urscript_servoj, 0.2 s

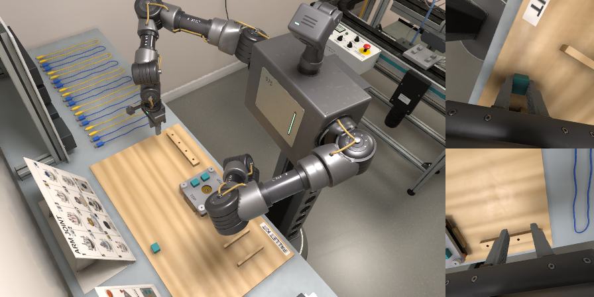R joints 101 52 -122 121 -66 -7 -31, 421 -352 156, 0 0 -100, 12 -99 0, 38. L joints 75 -4 -126 125 -68 -32 -30, 251 70 31, 0 0 -100, 92 39 0, 24. Torso joints 872. Base. Camera 715 571 1250, -35 -51 -79, -87 49 7
servoj([1.7550, 0.9032, -2.1308, 2.1154, -1.1551, -0.1150, -0.5369]) # right
rq_move(168) # right
servoj([1.3145, -0.0721, -2.1991, 2.1732, -1.1911, -0.5517, -0.5232]) # left
rq_move(199) # left
set_torso([0.872])
set_base([0.000, 0.000, 0.0000])

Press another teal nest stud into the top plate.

servoj([1.3144, -0.0718, -2.1988, 2.1719, -1.1906, -0.5507, -0.5247]) # left
rq_move(255) # left
set_base([0.000, 0.000, 0.0004])
